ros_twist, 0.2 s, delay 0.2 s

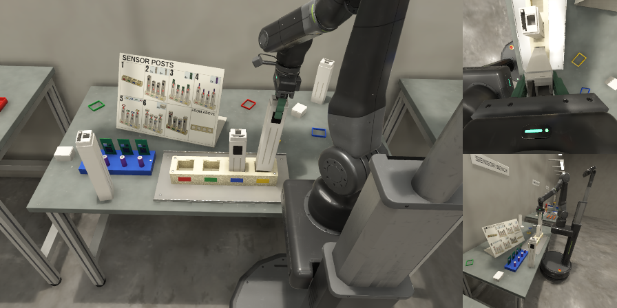R 340 147 291, -12 10 -99, 99 2 -12, 45. Base. Camera -469 282 926, 70 0 -72, 2 -100 2

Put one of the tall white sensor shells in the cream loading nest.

twist: {linear: {x: 0.000, y: 0.000, z: 0.000}, angular: {x: 0.00, y: 0.00, z: 0.00}}
gripper: {position: 0.034}
cmd_vel: {linear: {x: 0.000, y: 0.000}, angular: {z: 0.00}}
